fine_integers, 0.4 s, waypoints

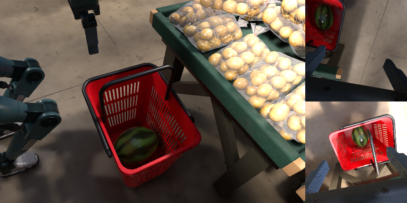R 336 -397 959, 3 6 -100, 10 99 6, 110. L 481 -8 959, 0 0 -100, 0 100 0, 110. Camera 222 -820 1271, 38 47 -79, 86 -50 11
33636,-39729,95852,1496,31095,910,11000,48053,-809,95898,21,-31416,6,11000

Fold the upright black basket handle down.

33235,-43680,92472,3824,30583,3067,11000,48064,-800,95886,30,-31409,-7,11000
